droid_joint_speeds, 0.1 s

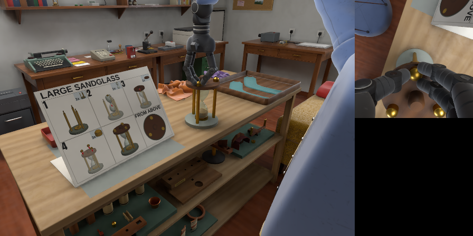R joints 142 33 -117 120 -72 38 157, 608 -133 216, 0 0 -100, 96 29 0, 10, tips 0 -17 176, 15 15 177, -15 16 177. Torso joints 439. Base. Camera 25 578 493, 63 -64 -44, -71 -70 -1

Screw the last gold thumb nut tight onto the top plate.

[-0.03, 0.01, 0.04, 0.00, -0.03, -0.02, 0.34, 1.00, 0.000, 0.000, 0.000, 0.000, 0.000, 0.000, 0.000, 0.000, 0.000, 0.002, 0.000, 0.000, 0.00]
